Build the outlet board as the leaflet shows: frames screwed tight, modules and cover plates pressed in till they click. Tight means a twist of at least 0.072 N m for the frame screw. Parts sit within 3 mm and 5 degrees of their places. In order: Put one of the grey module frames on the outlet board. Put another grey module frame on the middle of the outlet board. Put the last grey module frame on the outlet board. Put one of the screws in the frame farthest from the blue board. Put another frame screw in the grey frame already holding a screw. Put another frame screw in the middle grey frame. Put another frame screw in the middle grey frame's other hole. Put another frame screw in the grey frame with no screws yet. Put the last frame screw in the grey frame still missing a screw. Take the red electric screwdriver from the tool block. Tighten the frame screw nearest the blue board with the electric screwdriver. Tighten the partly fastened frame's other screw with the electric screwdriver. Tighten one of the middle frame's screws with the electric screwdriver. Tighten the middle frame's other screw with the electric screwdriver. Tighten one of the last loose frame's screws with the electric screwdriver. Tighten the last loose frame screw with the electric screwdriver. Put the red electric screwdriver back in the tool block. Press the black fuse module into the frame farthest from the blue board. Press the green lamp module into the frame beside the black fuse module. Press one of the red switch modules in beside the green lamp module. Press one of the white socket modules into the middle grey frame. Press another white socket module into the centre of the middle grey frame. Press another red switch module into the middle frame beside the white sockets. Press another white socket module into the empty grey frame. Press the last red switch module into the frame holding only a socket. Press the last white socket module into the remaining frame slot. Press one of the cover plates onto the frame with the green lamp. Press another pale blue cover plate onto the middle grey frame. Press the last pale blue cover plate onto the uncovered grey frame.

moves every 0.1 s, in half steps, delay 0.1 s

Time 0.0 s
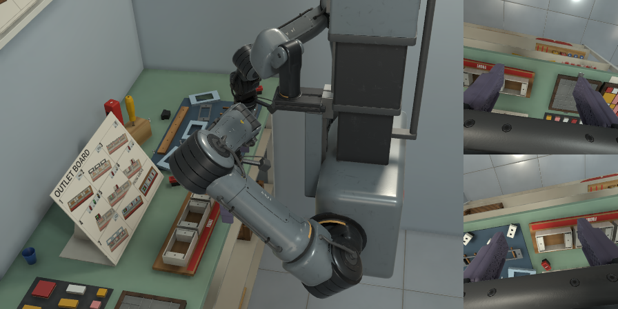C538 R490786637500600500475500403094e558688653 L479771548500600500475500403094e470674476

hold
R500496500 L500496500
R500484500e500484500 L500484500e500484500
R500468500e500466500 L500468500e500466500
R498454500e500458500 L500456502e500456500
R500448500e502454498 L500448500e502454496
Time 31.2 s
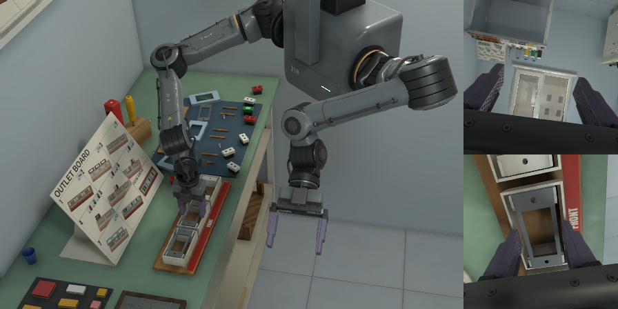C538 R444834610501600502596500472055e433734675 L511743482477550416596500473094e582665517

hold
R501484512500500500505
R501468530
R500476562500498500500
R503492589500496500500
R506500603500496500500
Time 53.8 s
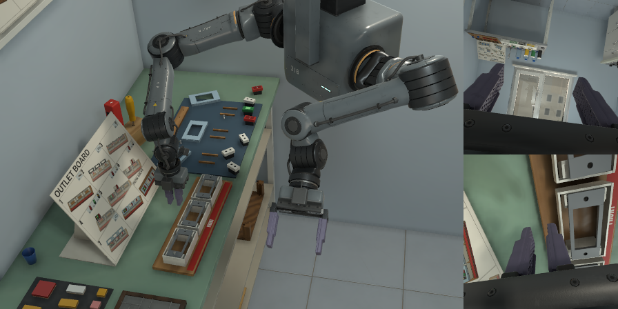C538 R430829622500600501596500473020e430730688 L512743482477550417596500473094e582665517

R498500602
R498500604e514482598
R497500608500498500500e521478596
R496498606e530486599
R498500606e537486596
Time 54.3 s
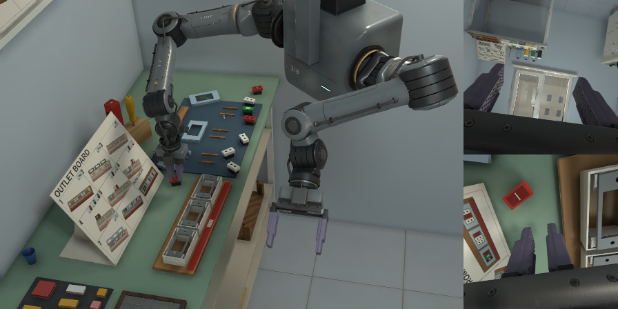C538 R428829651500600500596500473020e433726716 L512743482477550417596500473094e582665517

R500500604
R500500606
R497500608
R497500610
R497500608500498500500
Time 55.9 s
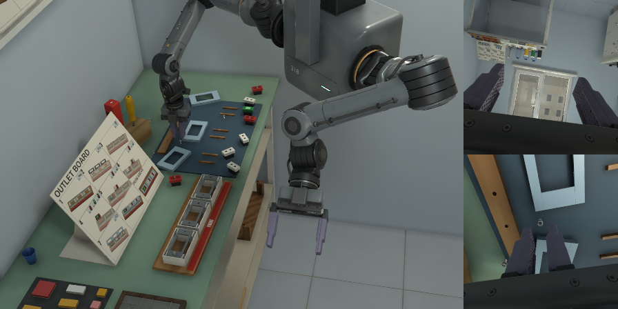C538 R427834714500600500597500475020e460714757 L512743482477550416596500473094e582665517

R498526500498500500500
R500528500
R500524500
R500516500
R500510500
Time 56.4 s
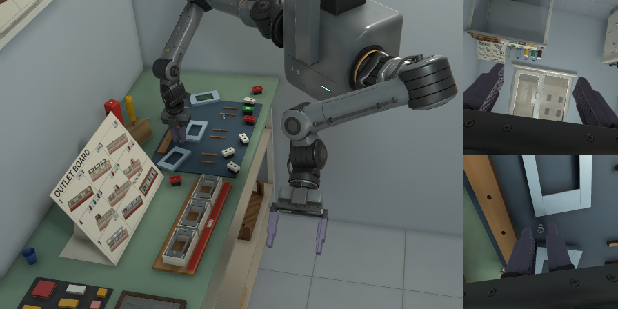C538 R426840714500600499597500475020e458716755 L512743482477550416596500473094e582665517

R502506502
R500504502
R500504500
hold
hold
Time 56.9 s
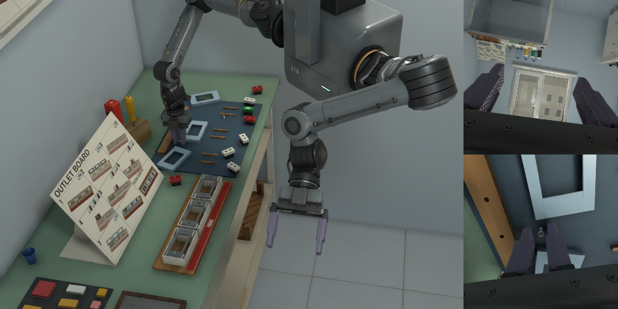C538 R426842714500600499597500475020e457717755 L512743482477550416596500473094e582665517

R500500500500500500480
hold
hold
hold
hold
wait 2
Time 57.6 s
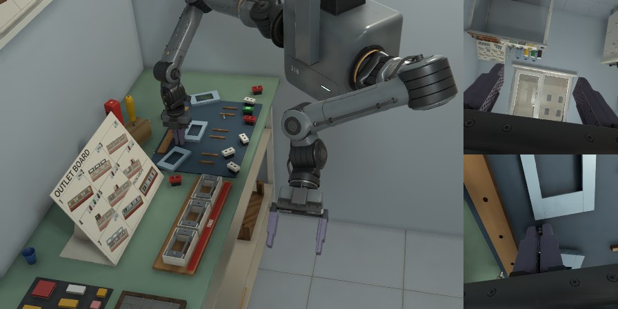C538 R427842714500600499597500475008e457717755 L512743482477550416596500473094e582665517

R500492500
R500484500
R500474502
R500464502
R500464500
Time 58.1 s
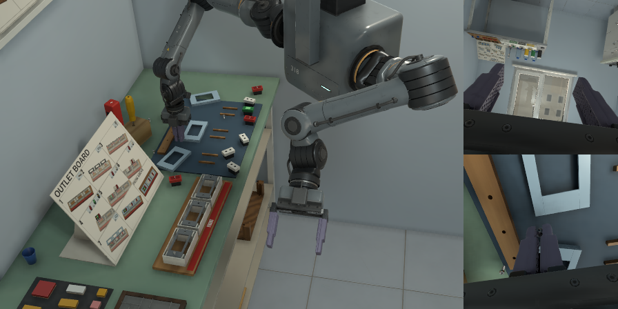C538 R427837715500600499597500475008e459715756 L512743482477550416596500473094e582665517

R500472500
R500484500
hold
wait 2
R500500500
R501490494
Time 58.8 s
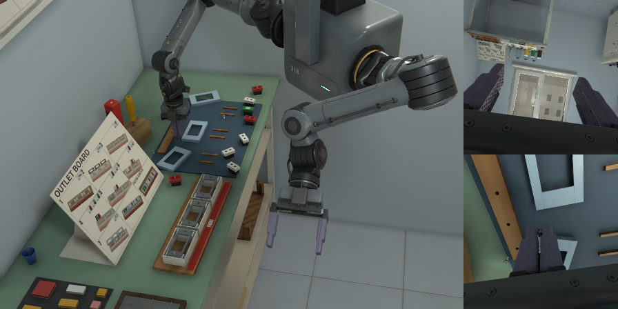C538 R427832715500600499597500475008e461713758 L512743482477550416596500473094e582665517

R502472482
R504466458
R505478428
R507492404
R506500394
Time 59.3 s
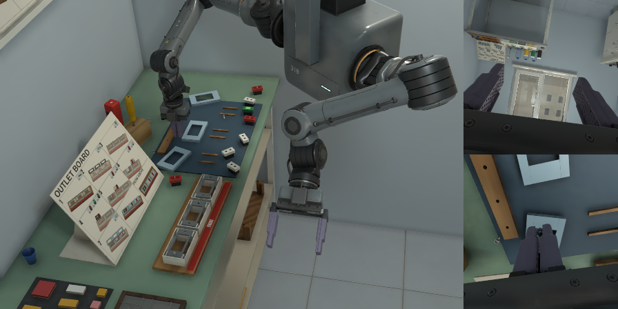C538 R427827705500600499597500475008e459714757 L512743482477550416596500473094e582665517

R507500392e438524436
R509500390
R507498390500502500500
R510504395
R510504395
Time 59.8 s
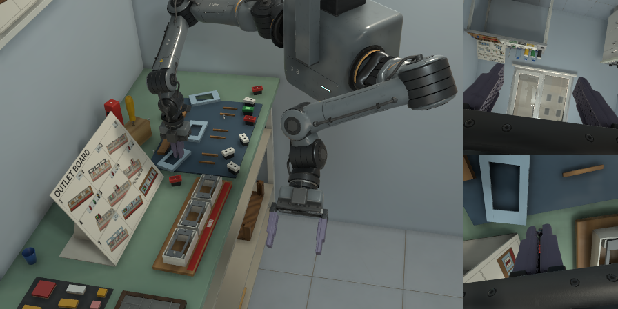C538 R430826672500600500597500474008e443721738 L512743482477550416596500473094e582665517

R510502395
R513502393
R511502391e468516394
R511502391500502500500
R509500390
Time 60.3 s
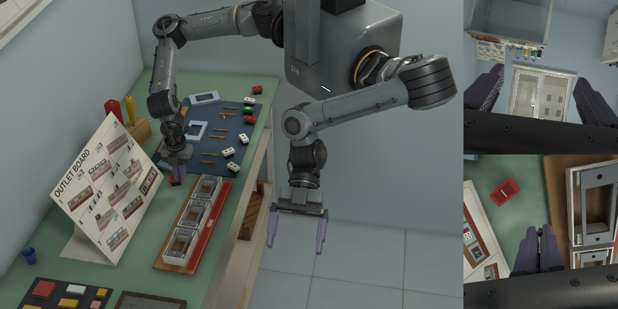C538 R433827642501600500596499474008e432727712 L512743482477550416596500474094e581665517

R509500392
R508500394
R509498392e504504394
R509498392e507484388
R506498394500502502500e515484389
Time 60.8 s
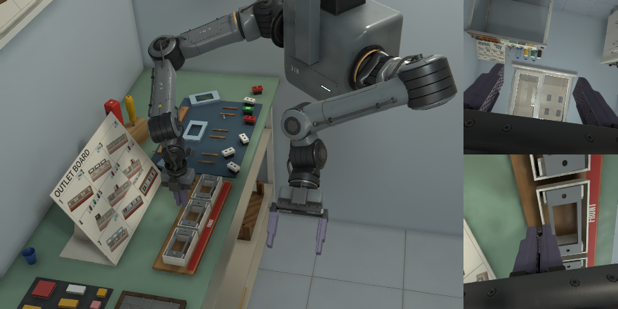C538 R436827612501600500596499473008e431731682 L512743482477550416596500473094e581665517

R502498398
R502502414
R505514444
R505518472
R503510490
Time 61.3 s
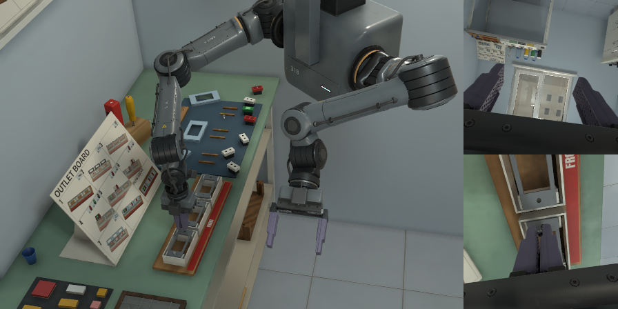C538 R437829590500600500596500472008e437730657 L512743482477550416596500473094e582665517

hold
hold
hold
R500504502500502498500
R502506504
R502506504
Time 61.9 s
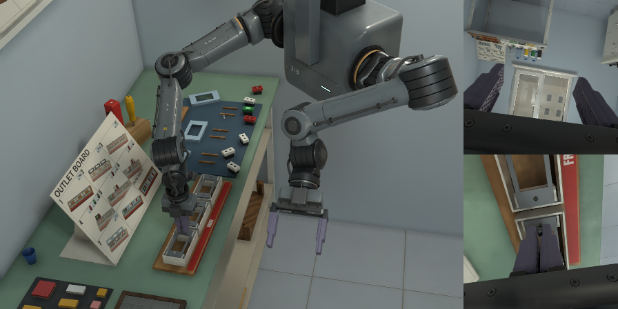C538 R438830589500600500596500472008e438731656 L512743482477550416596500473094e582665517

R502506502
R500506500
R500506498
R500506498
R500508498
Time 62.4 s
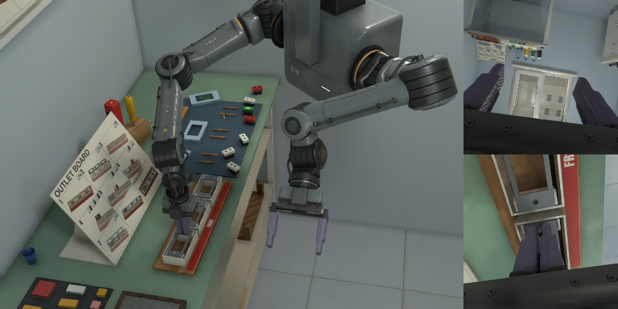C538 R438832589501600500596499471008e438732656 L512743482477550416596500473094e582665517

R500508500
R500506500
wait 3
R500502500500500500515
R500502500500500500510
hold
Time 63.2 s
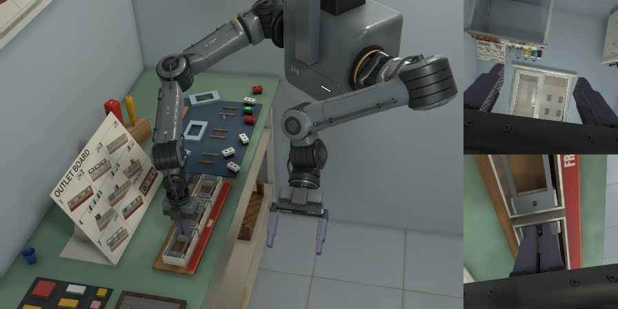C538 R438833589501600500596499471008e439733656 L512743482477550416596500473094e582665517

hold
R500500500
hold
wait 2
R497482512500502500505
R495468526500508500500
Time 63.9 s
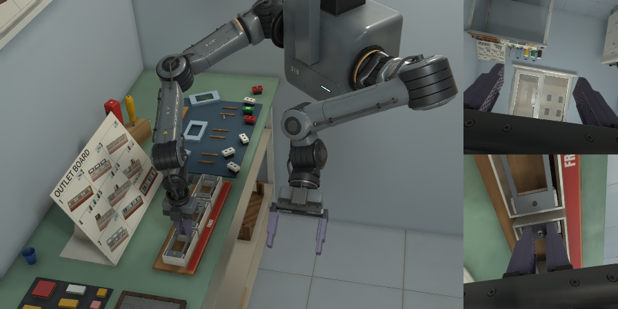C538 R438833590501600500596499471018e439733656 L512743482477550416596500473094e582665517

R493474554500520500500
R492490582500530500500
R491498596500536500497e474498596
R490498600500538500500e480494597
R488498601500536500500
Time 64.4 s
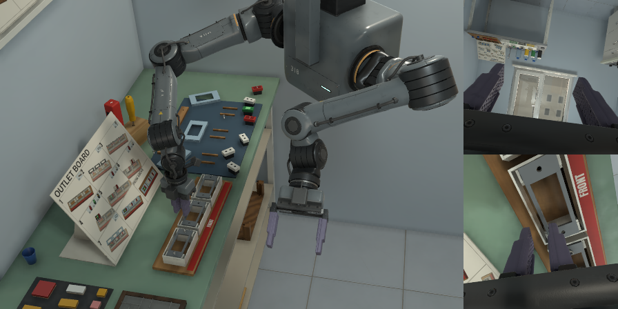C538 R435828609500600499585500448023e432731674 L512743482477550417596500473094e582665517

R488502605500536498500
R482504605500538498500
R476502602500536500500
R472500604502536500500
R470500606502536500500e517480594
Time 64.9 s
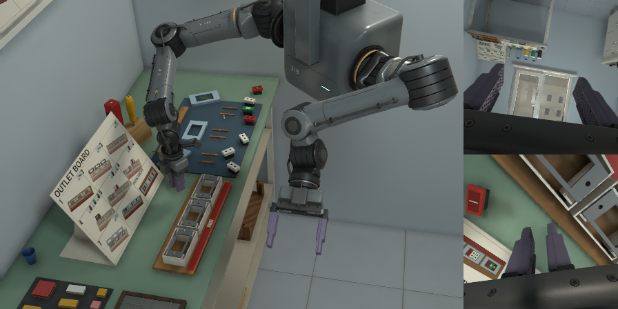C538 R430828638500600499562499422020e431730703 L511743482477550417596500473094e582665517

R468500603500534500500e521478589
R468500601500532500500e526480583
R462500597500532500500
R456500596500532500500
R452500598500532500500
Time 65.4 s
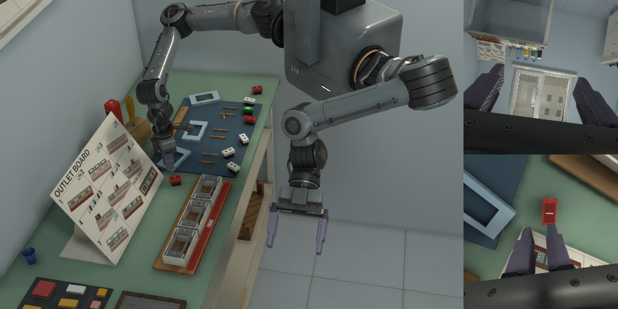C538 R420828666500600499533499406020e438725727 L512743482477550417596500473094e582665517

R452500598500532500500
R452502596500532500500
R453504592500530500500
R455508586500530500500
R463514575502530500500
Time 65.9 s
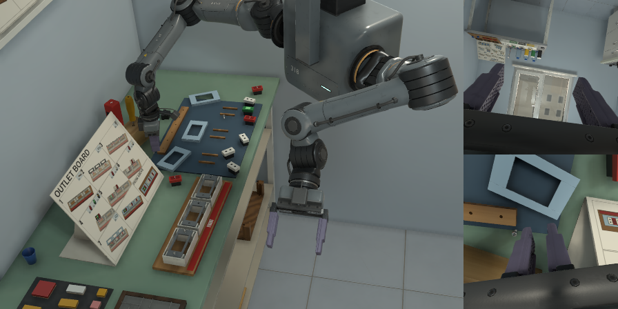C538 R408829690500600499506499400020e446721741 L512743482477550417596500473094e582665517

R475524552502518500500
R485530527
R493522511
hold
hold
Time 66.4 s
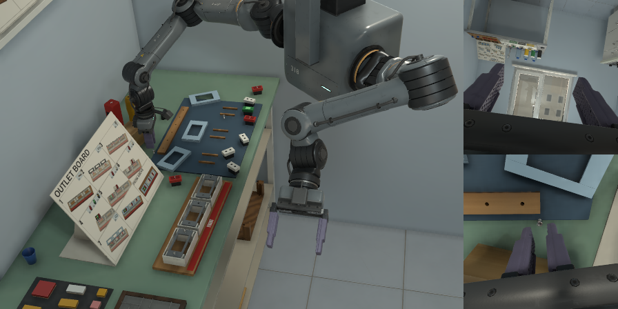C538 R401834703500600500492500400020e447722743 L512743482477550416596500473094e582665517

hold
R502514500
R500526502498500500500e491504489
R500528500
R498522500
R502516500
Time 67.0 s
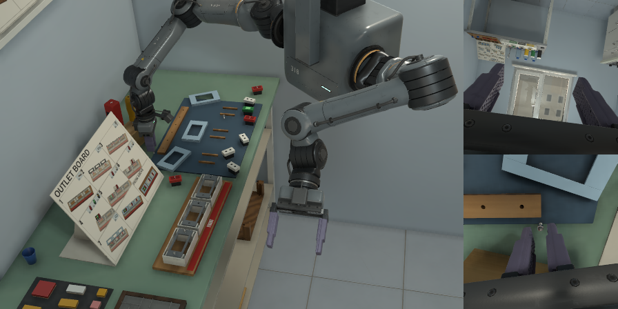C538 R401839703500600499492499400020e446723741 L512743482477550416596500473094e582665517

R502508500
R498504500
R498504500
hold
hold
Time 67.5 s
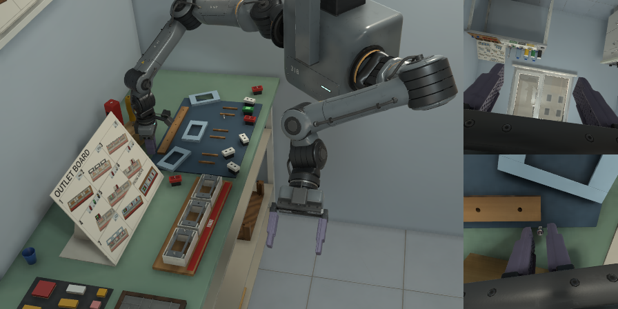C538 R401841703500600499492499400020e445724740 L512743482477550416596500473094e582665517

R500500500500500500480
hold
hold
hold
hold
hold
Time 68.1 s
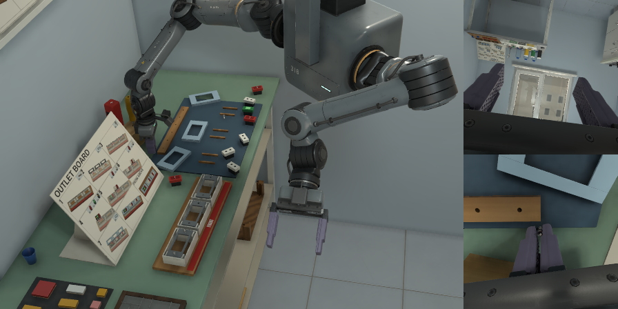C538 R401842703500600499492499400008e445724740 L512743482477550416596500473094e582665517

hold
R500492500
R500484500
R500472500
R500464500
R500466500
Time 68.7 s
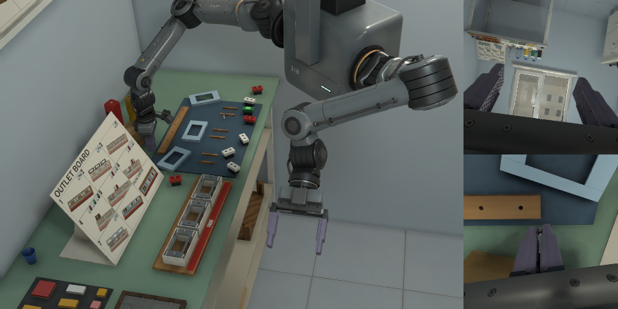C538 R401838703500600499492499400008e446723742 L512743482477550416596500473094e582665517

R500474500
R500484498
hold
hold
hold
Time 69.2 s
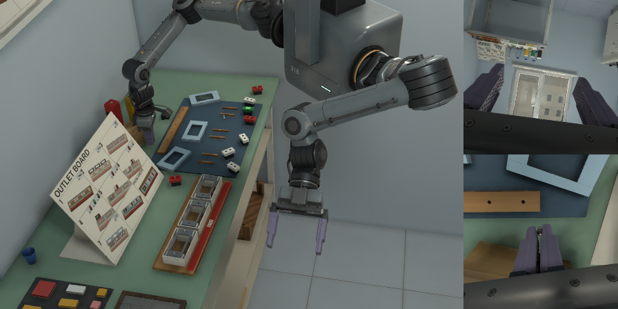C538 R401832703500600499492499400008e447721744 L512743482477550416596500473094e582665517

hold
R503484492
R508468481500496500500
R516470457500484500500
R525482432500472500500
R531494415500466500500
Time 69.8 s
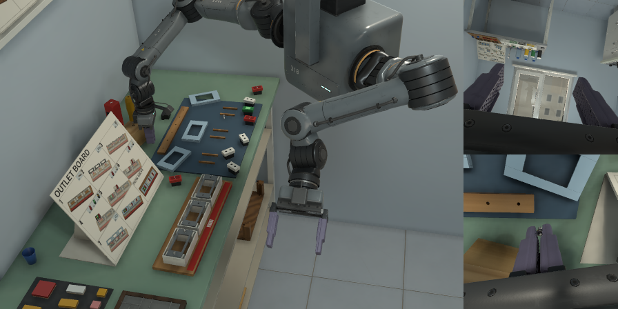C538 R403827698500600499498499400008e447720744 L511743482477550417596500473094e582665517

R533500409500466500500
R533504407500466498500
R533504405500464500500e467512445
R533504405500466500500e468508441
R533502407500466500500
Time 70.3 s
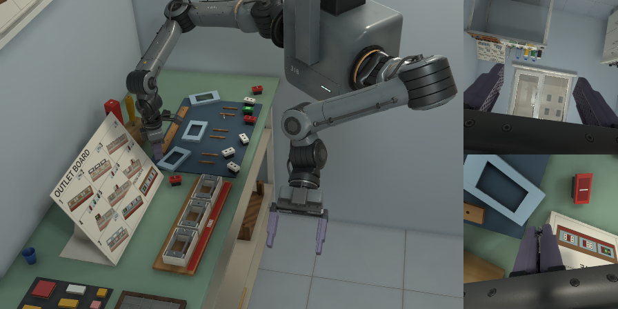C538 R413827673500600499531499405008e440723732 L512743482477550416596500473094e582665517

R535502407500466500500
R533500407500466500500
R533498409500466500500
R533496409500466500500
R533496407500464500500e484508418
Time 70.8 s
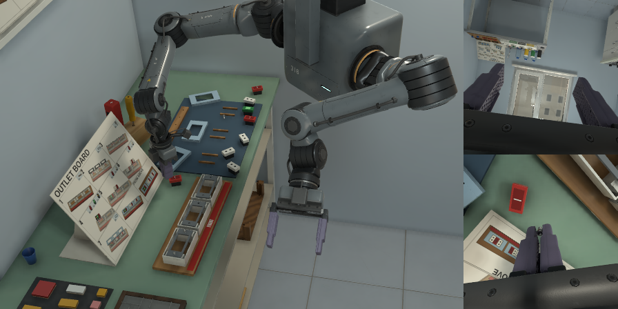C538 R421827649500600500558499418008e433728713 L512743482477550416596500473094e581665517

R533498407500464500500e487504412
R531500409500466500500e493504411
R531500407500466500500
R531498405500466500500
R533498405500466500500
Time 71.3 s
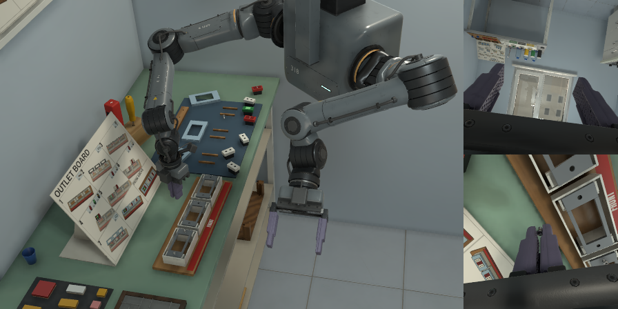C538 R432827621501600500584500445008e430730688 L511743482477550416596500473094e581665517

R533500413500468502500
R529504427500470502500
R521512450498480500500
R511518473498492500500
R505514490
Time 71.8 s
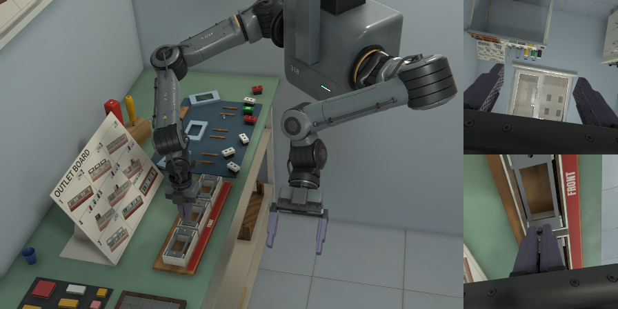C538 R440828599500600500596500471008e434731667 L512743482477550416596500473094e581665517

R500506498500498500500
R500500500
hold
hold
hold
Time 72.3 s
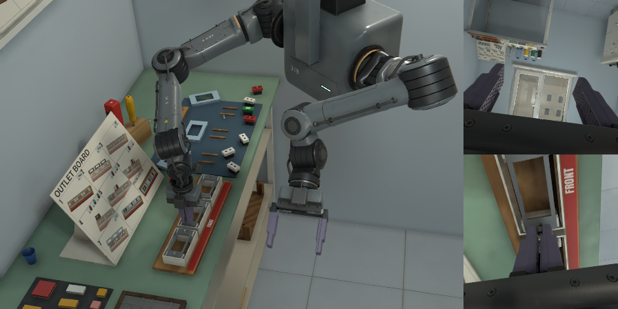C538 R440829598500600500596500472008e435732665 L512743482477550416596500473094e582665517

R500502500500502500500
R502506502
R502506502502502498500e500496496
R500506502
R498504498500500500500
R500506500
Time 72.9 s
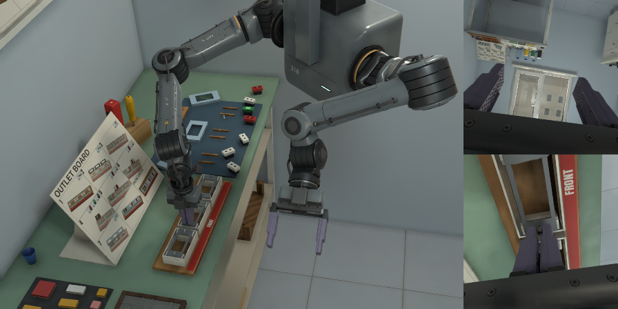C538 R441830598501600501596499471008e435732665 L512743482477550416596500473094e582665517

R500508500
R500508500
R500508500
R500508500
hold
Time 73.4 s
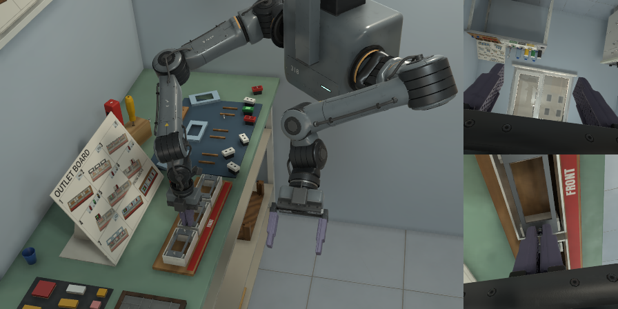C538 R441833598501600501596499471008e436733664 L512743482477550416596500473094e582665517

hold
hold
R500502500500500500514
R500502500500500500510
hold
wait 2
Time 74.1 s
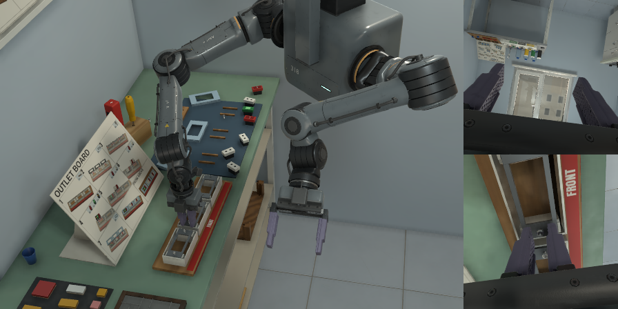C538 R441833598501600501596499471022e436734664 L512743482477550416596500473094e582665517

hold
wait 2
R499482514
R497468532500500500505
R494476564
R493490590
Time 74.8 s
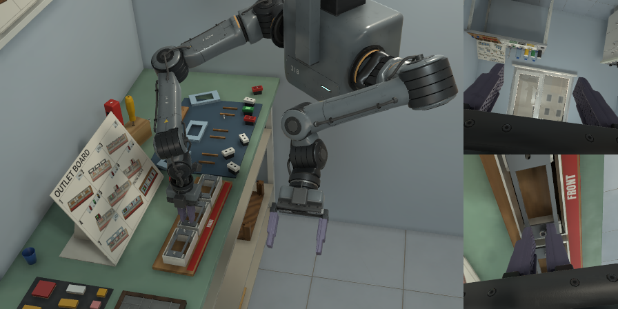C538 R440830602501600501596499471018e434732668 L512743482477550416596500473094e582665517

R492496604500498500500
R490496603500498500505e488482599
R488500603500500500497
R488502605
R490502605
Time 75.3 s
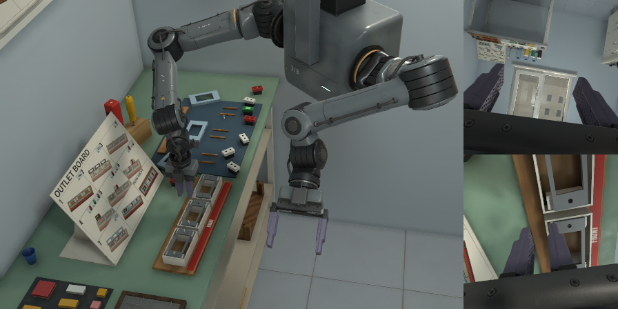C538 R438828626500600500596500472023e430728695 L512743482477550417596500473094e582665517

R490500602500498500507
R490500602
R488500605
R485502607
R485502607e542474588
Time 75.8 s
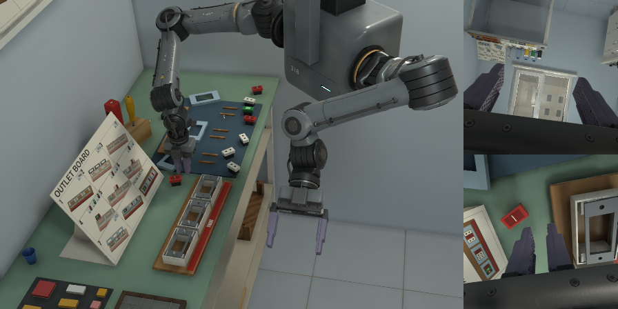C538 R435828655500600500596500473020e436725723 L512743482477550417596500473094e582665517

R486500603500498500500
R484500599
R482500601
R478500602
R474500604
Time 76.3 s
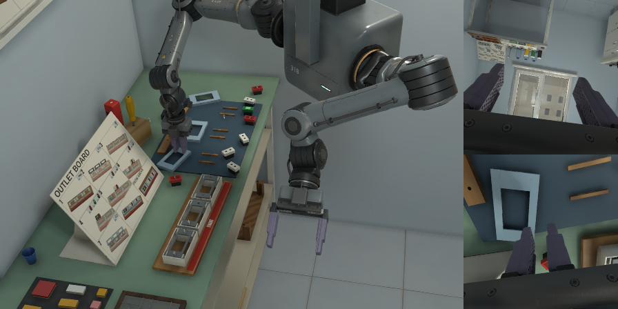C538 R430828687500600500596500473020e449718746 L512743482477550417596500473094e582665517

R472500606500498500500
R468500605
R464502603
R454502596
R447500589
